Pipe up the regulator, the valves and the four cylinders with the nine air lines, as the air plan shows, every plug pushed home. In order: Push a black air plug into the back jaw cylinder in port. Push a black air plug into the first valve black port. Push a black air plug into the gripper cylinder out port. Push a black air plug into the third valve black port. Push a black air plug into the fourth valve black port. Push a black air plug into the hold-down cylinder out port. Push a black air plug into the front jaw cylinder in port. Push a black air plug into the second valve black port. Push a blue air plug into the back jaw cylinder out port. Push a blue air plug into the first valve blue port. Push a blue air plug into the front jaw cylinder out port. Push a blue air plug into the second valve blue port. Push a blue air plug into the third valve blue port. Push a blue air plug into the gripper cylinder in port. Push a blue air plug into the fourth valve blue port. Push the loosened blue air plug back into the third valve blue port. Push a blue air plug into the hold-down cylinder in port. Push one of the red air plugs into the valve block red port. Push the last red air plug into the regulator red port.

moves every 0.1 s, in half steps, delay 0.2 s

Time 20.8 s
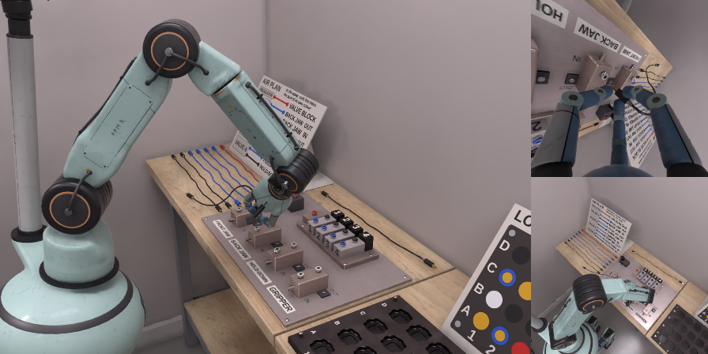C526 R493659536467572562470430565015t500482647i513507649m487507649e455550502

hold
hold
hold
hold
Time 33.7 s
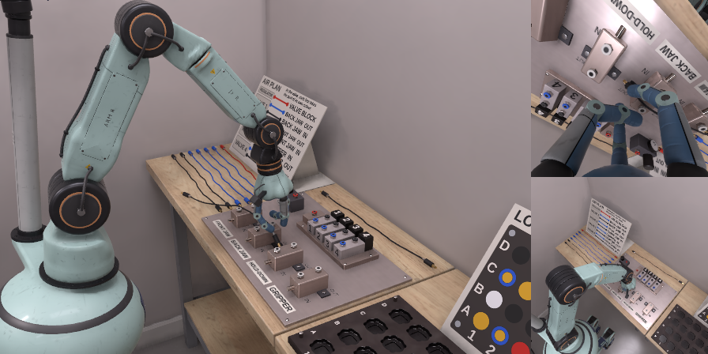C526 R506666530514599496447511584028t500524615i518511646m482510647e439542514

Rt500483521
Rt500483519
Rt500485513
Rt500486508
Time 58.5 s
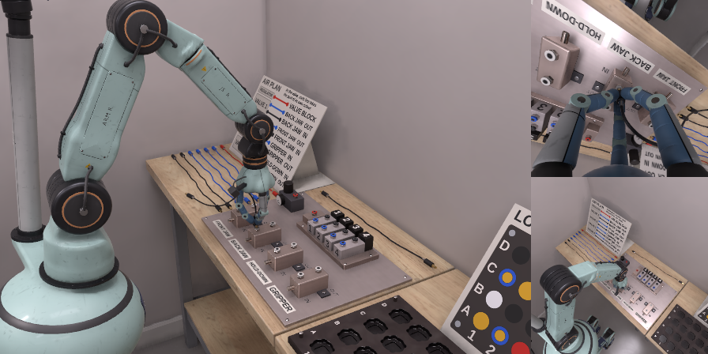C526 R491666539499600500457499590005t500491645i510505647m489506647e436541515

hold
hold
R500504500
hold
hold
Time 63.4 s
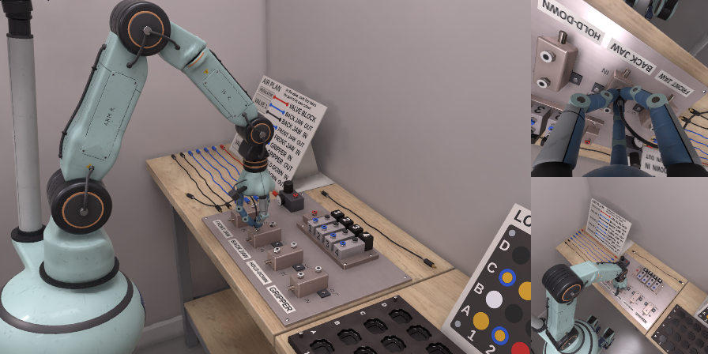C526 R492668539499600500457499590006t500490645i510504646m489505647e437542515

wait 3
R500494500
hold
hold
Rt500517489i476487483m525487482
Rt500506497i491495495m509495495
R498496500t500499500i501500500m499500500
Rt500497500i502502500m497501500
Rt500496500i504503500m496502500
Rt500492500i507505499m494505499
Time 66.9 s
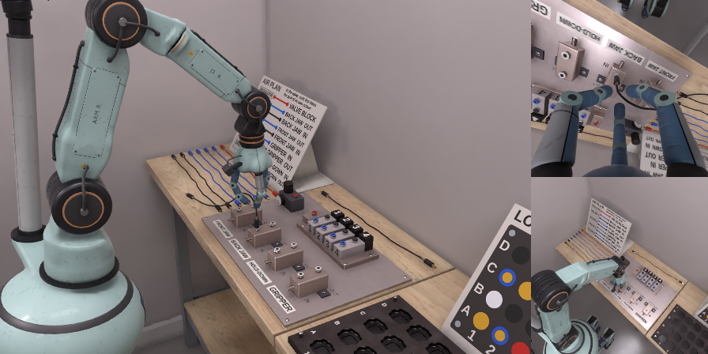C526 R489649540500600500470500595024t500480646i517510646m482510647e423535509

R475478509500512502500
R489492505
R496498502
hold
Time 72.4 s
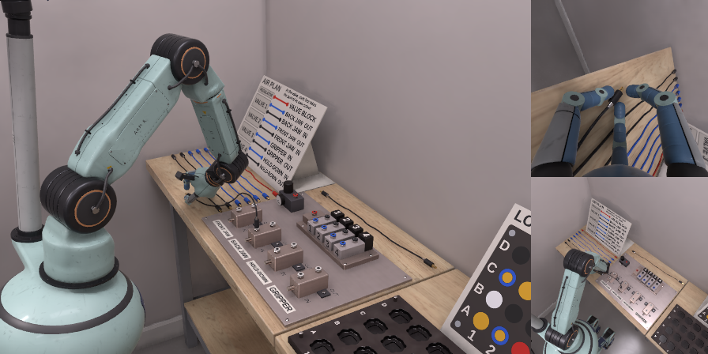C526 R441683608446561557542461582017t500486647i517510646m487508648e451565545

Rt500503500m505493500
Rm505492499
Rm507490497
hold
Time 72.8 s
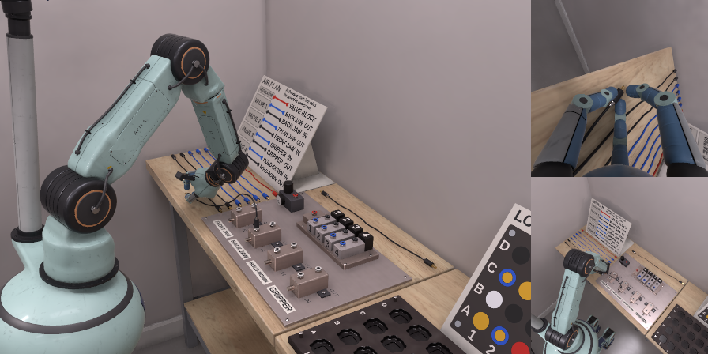C526 R441683608446561557542461582015t500488649i517510646m488508650e451565545

Rm506491497
hold
hold
R498486502
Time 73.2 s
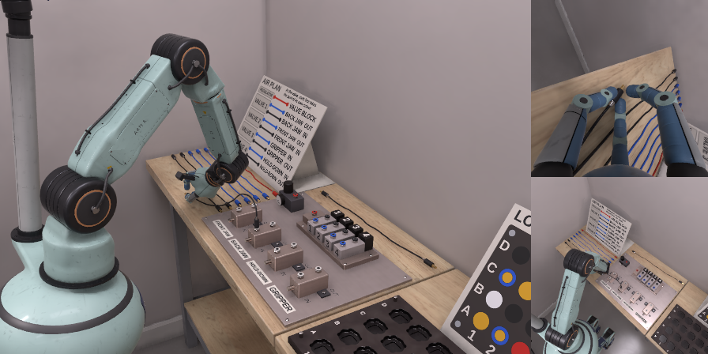C526 R441683608446561557542461582014t500488649i517510646m489508651e451565545

R498466500496500496500
R504454496489502489500
R511452493482504484500
R521454488478504480500
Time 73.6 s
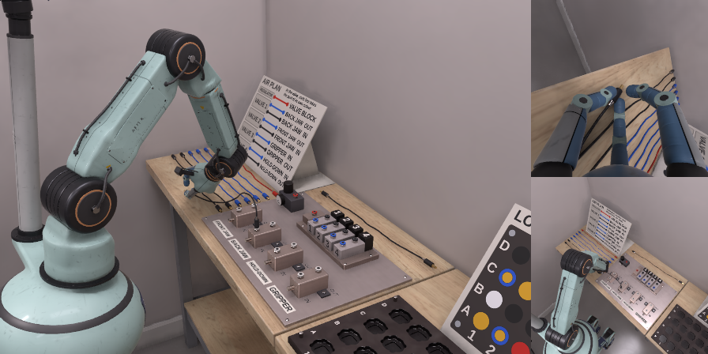C526 R442676607450567554541463583015t500486650i517510646m488507651e447559542

R526458485475504479500
R530462483475504479500
R532466482476506481500
R530472483480512486500
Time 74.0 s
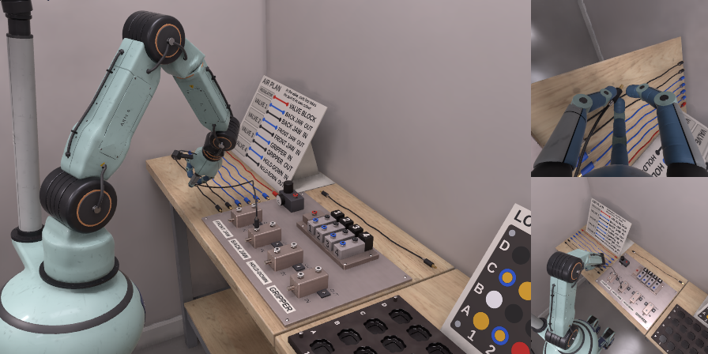C526 R448667603463582543539472588015t500486650i517510646m488507651e437549534

R528472483483520490500
R528474483483526494500
R528474483485528496500
R530476483486528498500
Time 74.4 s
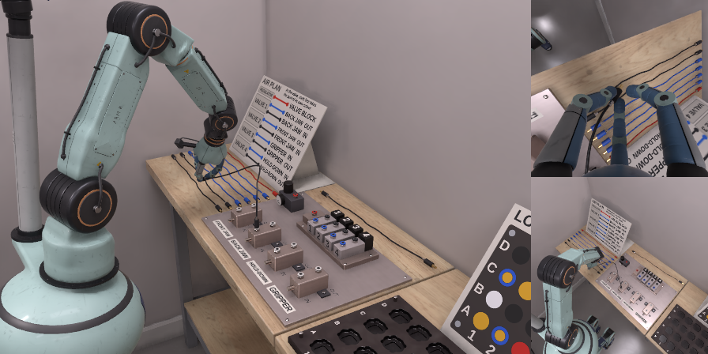C526 R454662600474589537549479585015t500486650i517510646m488507651e433544529

R530478484486528498500
R531478486488528497500
R529476487488528497500
R530478484485528496500
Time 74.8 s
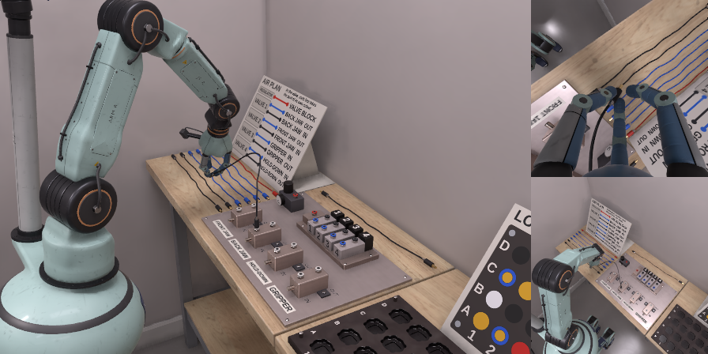C526 R462656596484593532567487573015t500486650i517510646m488507651e430542525

R530480484485528496500
R530480484486528498500
R530482484486530498500
R530484484485528496500
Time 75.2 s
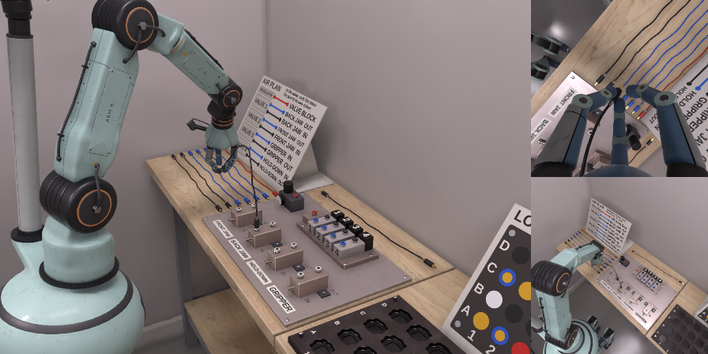C526 R469652592492597525581492558015t500486650i517510646m488506651e428541523

R530486484485528496500
R528488485488528497500
R526490483488528497500
R524492483485528496500
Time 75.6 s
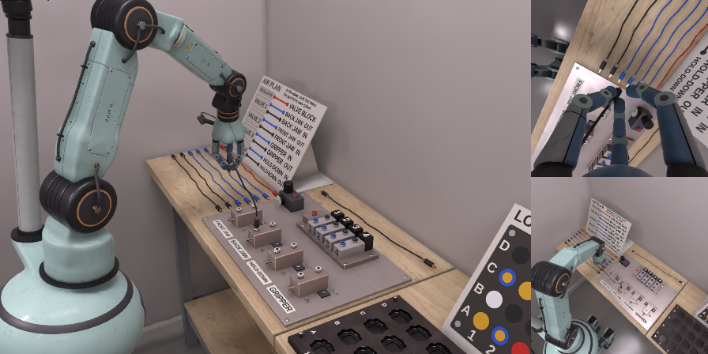C526 R474649589498598517590495543015t500486650i517510646m488506651e428540523

R524494483487528495500
R522496481492530499500
R524498481496532500500
R522498481498532500500
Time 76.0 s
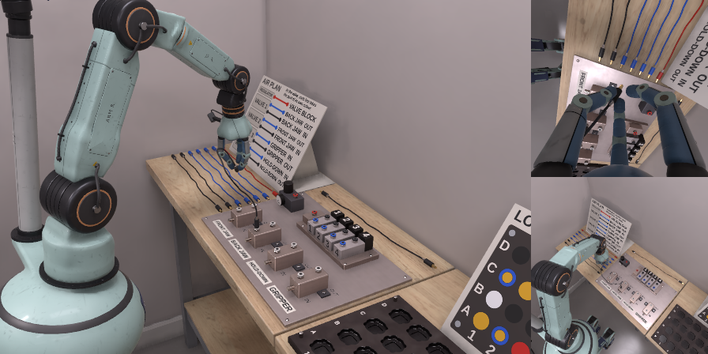C526 R480648585503600509597496522015t500486650i517510646m488506651e429541524

R522498483500532500500
R520498484500530500500
R520498484498530500500
R518498484498532500500
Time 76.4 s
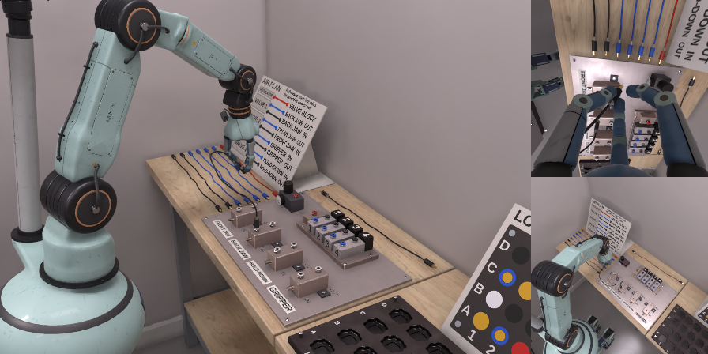C526 R485647581504600507600496499015t500486650i517510646m488506651e430541523

R518496484500532500500
R518496484500530500500
R518498484500530500500
R518498482498532500500
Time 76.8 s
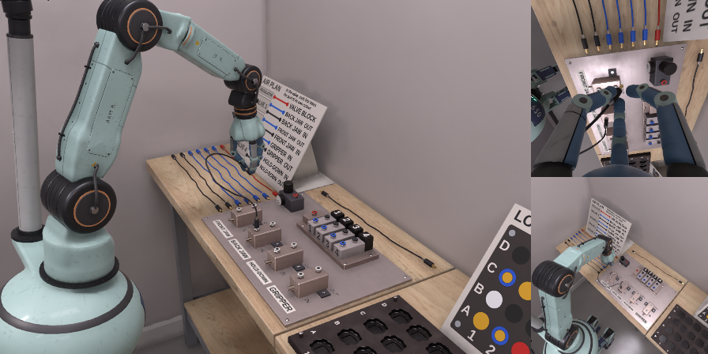C526 R489647577505600506597497475015t500486650i517510646m488506651e431541522

R518496482498532500500
R518498484500530500500
R518498484500530500500
R518498484500532500500
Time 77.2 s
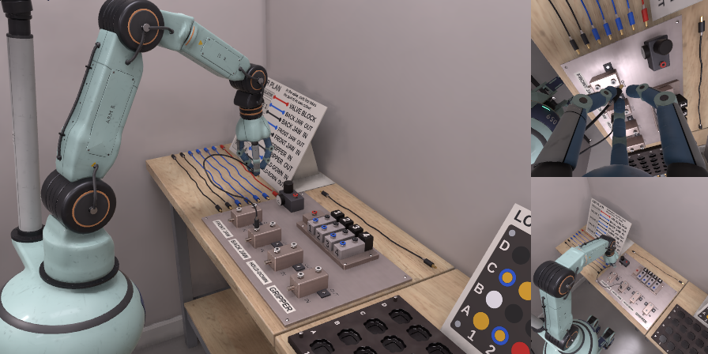C526 R493646573506600504587497451015t500486650i517510646m488506651e432541521

R518498484498532500500
R519500486498530500500
R519500486500530500500
R518498484500532502500
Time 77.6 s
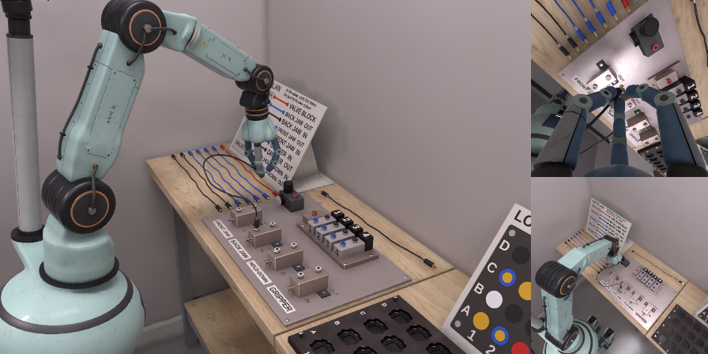C526 R497646570506600502575497434015t500486650i517510646m488506651e434542521

R518498484500532502500
R518500484500532500500
R518502484498530500500
R518500484498532500500
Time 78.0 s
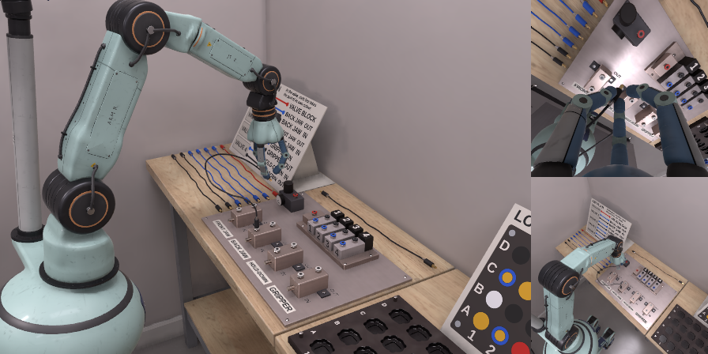C526 R501646567506600501557497418015t500486650i517510646m488506651e435543521

R516500484500532502500
R516500484502530504500
R519500486502530504500
R519502486502530504500
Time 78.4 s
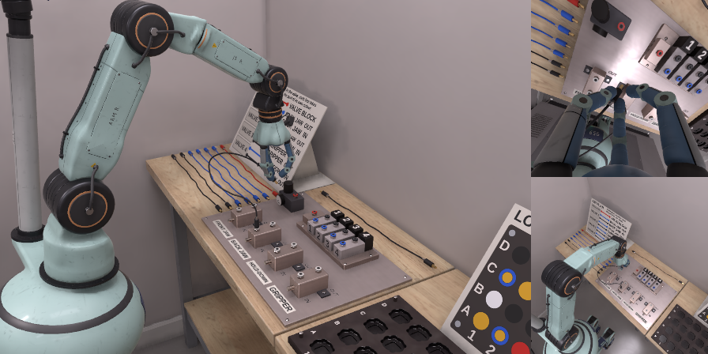C526 R504646563504600500537498407015t500486650i517510646m488506651e438544521

R519502486505530506500
R520502484505532506500
R520502484504532504500
R519504486504530504500
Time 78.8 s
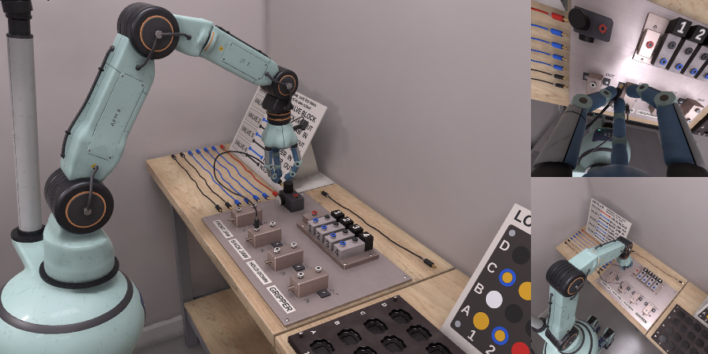C526 R508646560500600502514502401015t500486650i517510646m488506651e441545520

R517504486505530506500
R519504486503530506500
R519504486503530506500
R519504486505530506500
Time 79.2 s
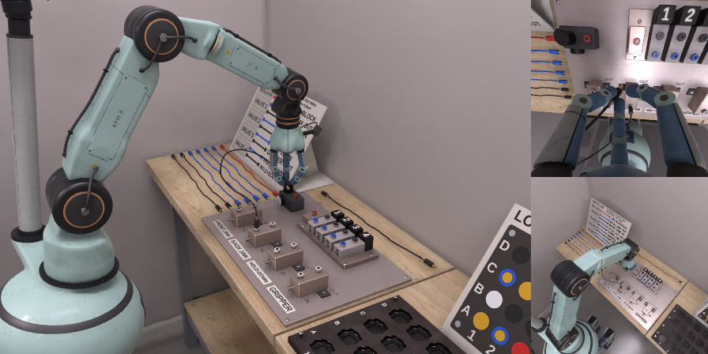C526 R512647557497600505491505401015t500486650i517510646m488506651e444546519

R519504486504532504500
R517506486504530504500
R517506486505530506500
R519506486503530506500
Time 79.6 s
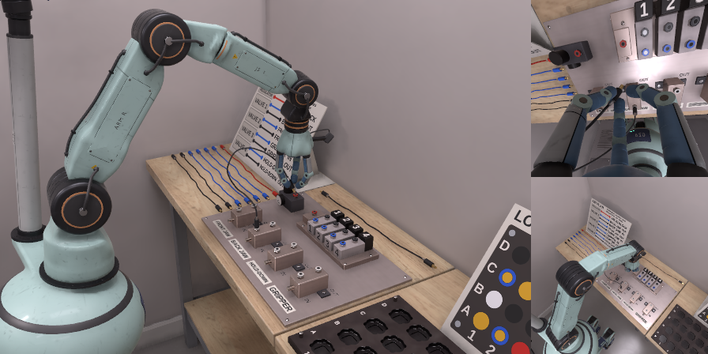C526 R516648554495599509468507406015t500486650i517510646m489506651e447548518

R519506486503532506500
R517508486505532506500
R517506486504530504500
R515504490502522504500
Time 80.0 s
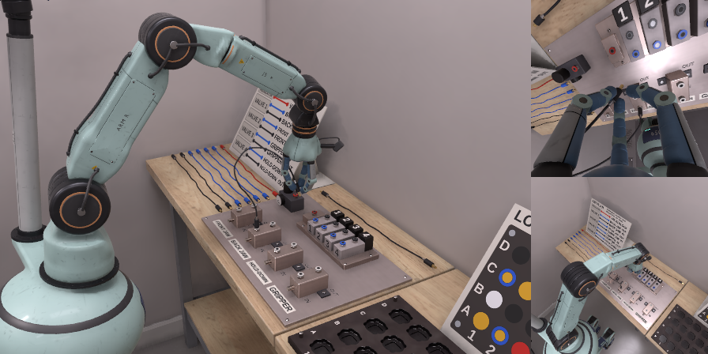C526 R520649552494599513446508416015t500486650i517510646m489506651e450550517

R511502493502516502500
R506502495
R500500498500502500500
hold
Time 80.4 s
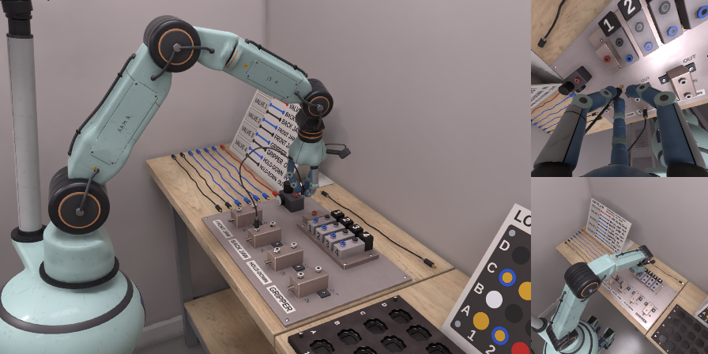C526 R522650550494599516436508424015t500486650i517510646m489506651e452550516

hold
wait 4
R506500499504504502500
R514500496510508503500
R521502492515510504500
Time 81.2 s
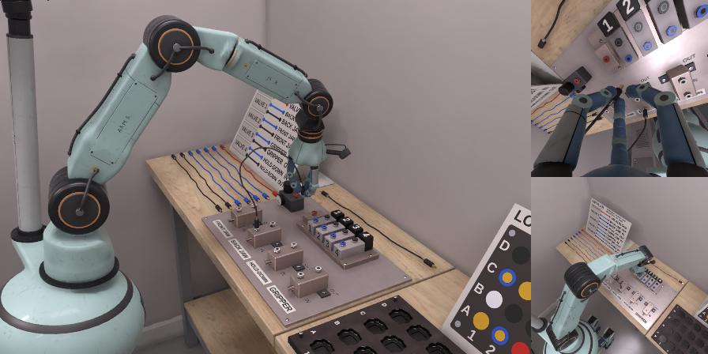C526 R522650550494599516436508424015t500486650i517510646m489506651e452551516

R525502491517512504500
R525502491519514506500
R525504493521514506500
R523504493521512504500
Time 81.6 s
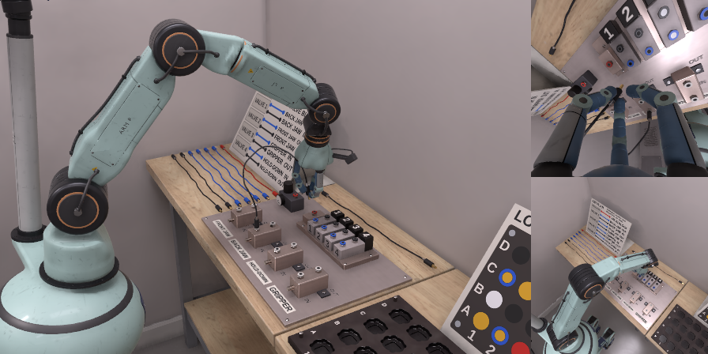C526 R528650549492595529428515432015t500486650i517510646m489506651e456553513

R521506494519512504500
R519506494519514506500
R519510494519514506500
R518510496521514506500
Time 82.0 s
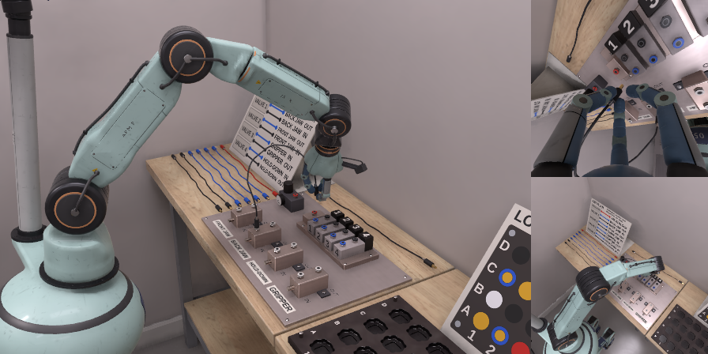C526 R532651548492591542423521440015t500486650i517510646m489506651e461556510

R518514496519512504500
R516528498512508503500
R516540498
R512540501
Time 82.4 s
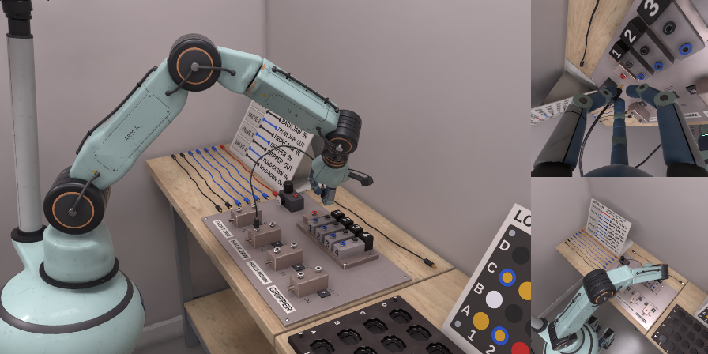C526 R536655547493583555416525451015t500486650i517510646m489506651e465560507

R508528499
R502514500
hold
hold
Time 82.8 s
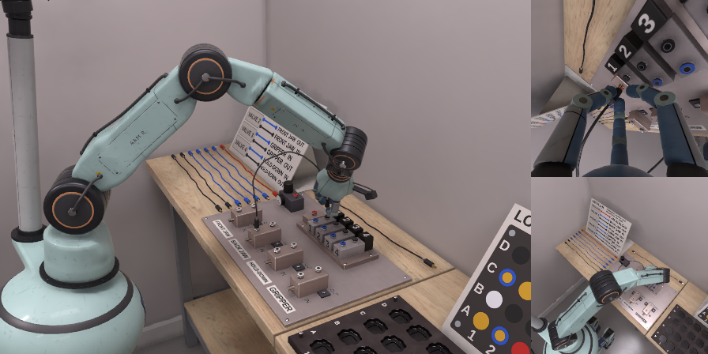C526 R538661547493583555416525451015t500486650i517510646m489506651e469563507

R500500500
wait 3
R500502500
R500506500
R500510502
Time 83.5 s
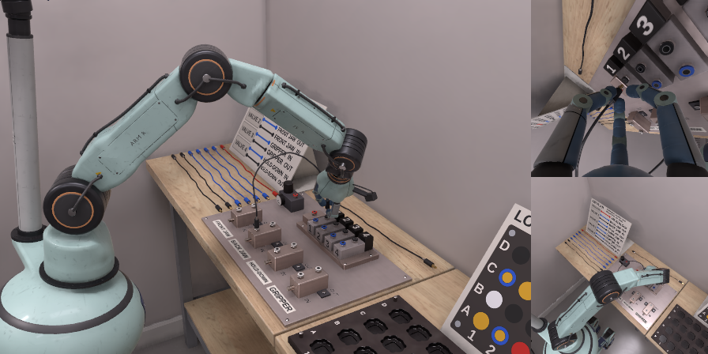C526 R538661547493583555416525452015t500486650i517510646m489506651e469563508

R500510502
R502510502
R502510502
R502508502
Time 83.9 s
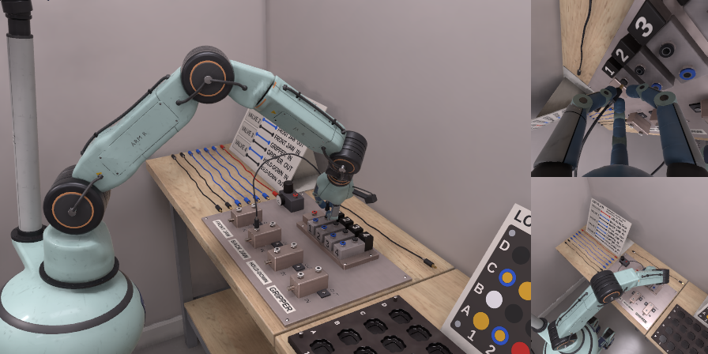C526 R538663548493583555416525452015t500486650i517510646m489506651e470565508

hold
R500502500
hold
hold
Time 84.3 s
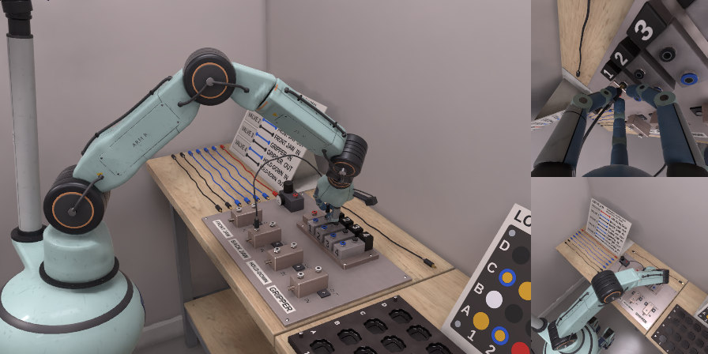C526 R539664548493583555416525452015t500486650i517510646m489506651e470565508

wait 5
R500502500
hold
R500504500
hold
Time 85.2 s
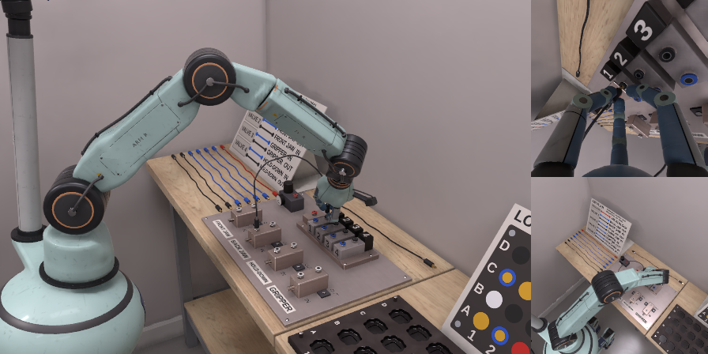C526 R538665548493583555416525452015t500486650i517510646m489506651e470565508

hold
hold
R500502500
hold
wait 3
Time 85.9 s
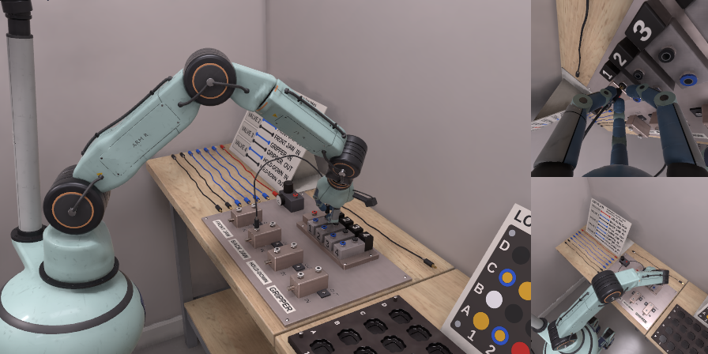C526 R538665548493583555416525452015t500486650i517510646m488506651e470565508

hold
R500502500
R500504500
hold
R500504502
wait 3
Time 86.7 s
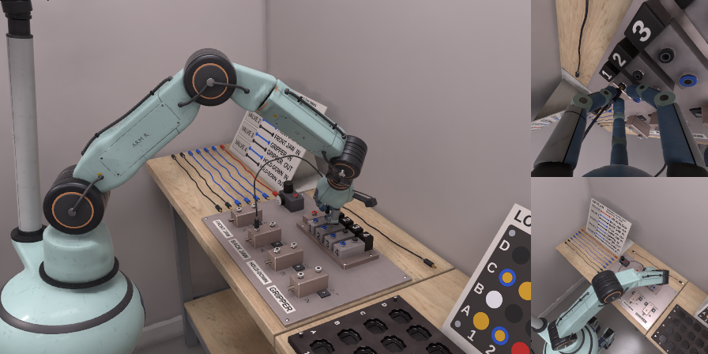C526 R538665548493583555416525452015t500486650i517510646m488506651e470565508

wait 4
R500506500
R500508500
hold
R500504500
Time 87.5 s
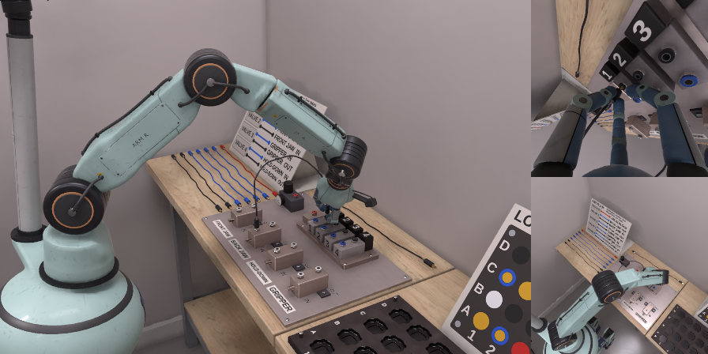C526 R538666548493583555416525452015t500486650i517510646m488505651e471566508

hold
hold
hold
hold
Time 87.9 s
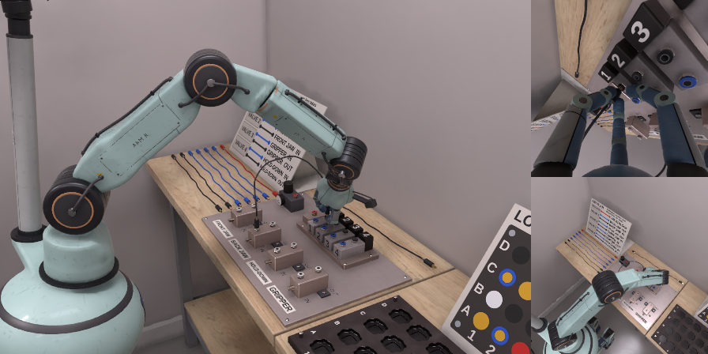C526 R538666548493583555416525452015t500486650i517510646m488505651e471566508

Rt500502499m503497498
R500502502t500501500m501500500
Rt500498500i502501500m498501500
Rt500496500i504502500m496502500
R500502502494500499500t500488498i509505500m488507497
R500502504488500499500t500491497i506504500m490506496
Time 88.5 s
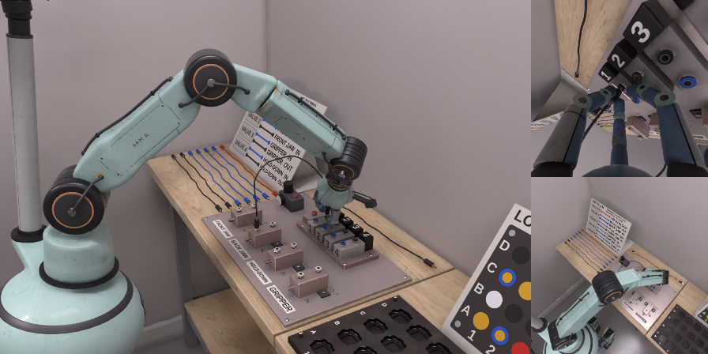C526 R538666548493583555416525452019t500484650i519510646m487507651e471566508

R499500506482498498500t500496497i501501500m495503496
R499498508475498497500t500502498i496498500m501500498
R499496508473498495500i493496500
R501496508473496495500t500503500i495497500m503499500
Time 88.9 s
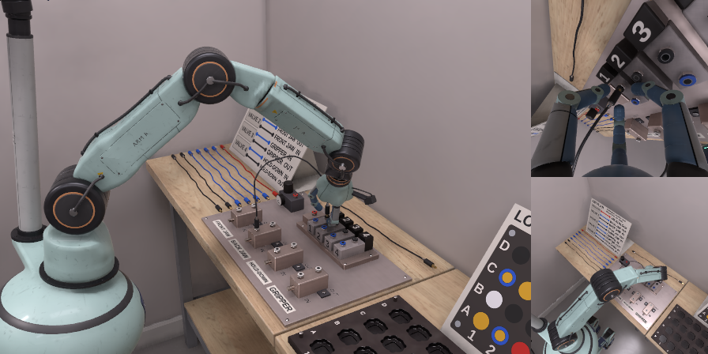C526 R538666549494591542417519447031t500478647i522512646m480511647e469564511

R501496508473496497500
R499498508473498497500
R499498508473498497500
R499498508473498495500
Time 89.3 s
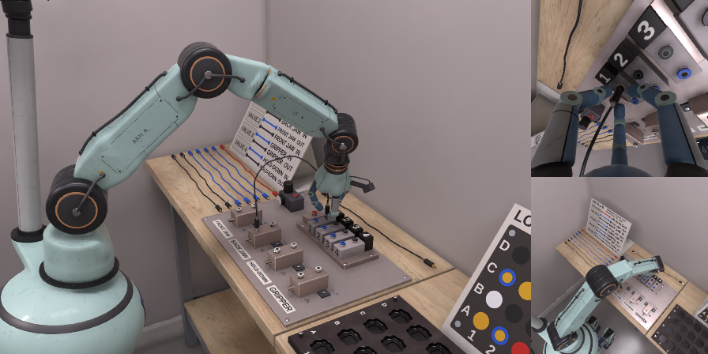C526 R538666550496597525419512443025t500480647i518510646m482510647e467563516

R499500508473498495500
R499498508475496497500
R501498506480498498500
R500500504486498498500
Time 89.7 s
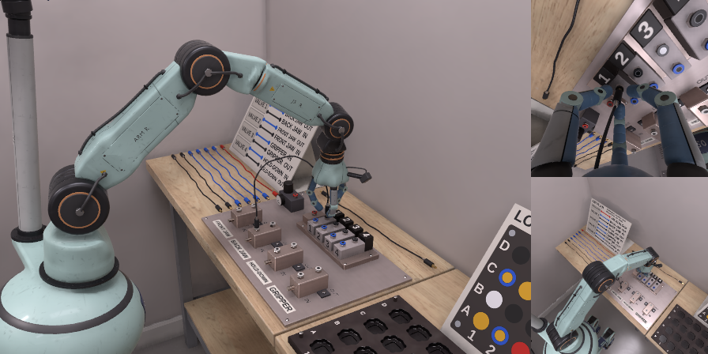C526 R538666551499600507420503440025t500480647i518510646m482510647e465564521

R500500504492498499500
hold
hold
hold
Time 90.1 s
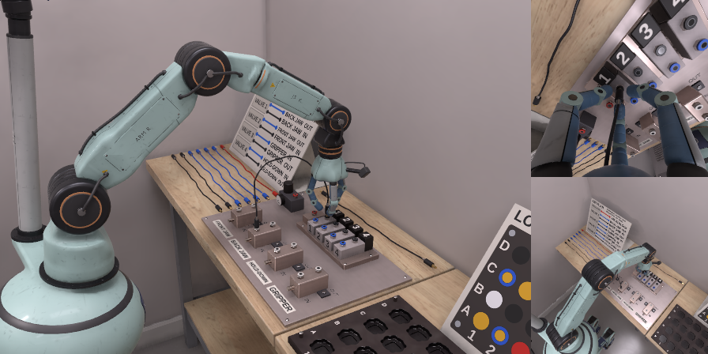C526 R538666551500600499421499439025t500480647i518510646m482510647e465565524

hold
Rt500505500i496498500m504498500
hold
Rt500505500i496498500m504497500
Rt500505500i496498500m504497500
Rt500505500i496498500m504497500
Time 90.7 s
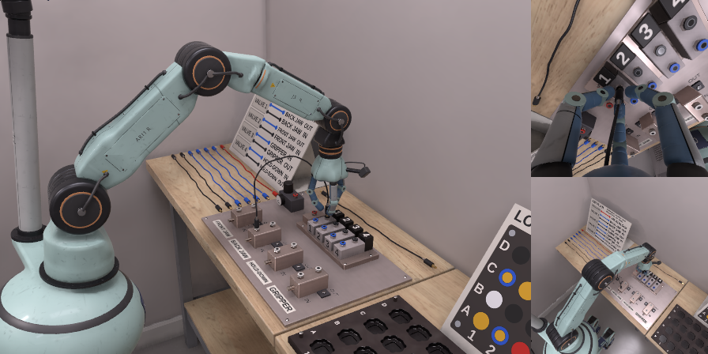C526 R538666551500600499421499439016t500485647i514508647m485509647e465565524

Rt500505500i496498500m505498500
Rt500500499i496497500m501500500
Rt500502499i499499500m502499499
Rt500511495i488493493m513492492
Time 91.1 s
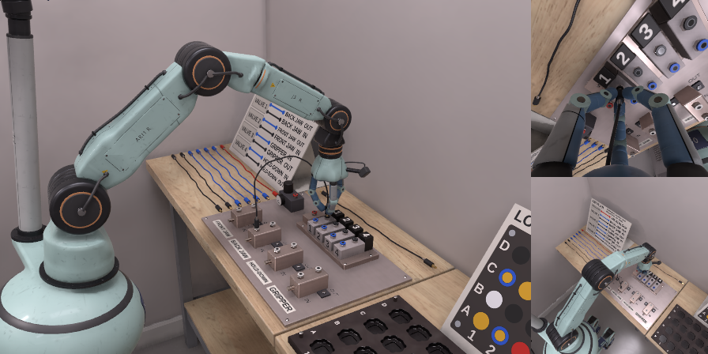C526 R538665551500600499421499439010t500487647i511506647m488507648e465565524

Rt500520489i478488484m524486483
Ri478488484
hold
Rt500517490m522486484
hold
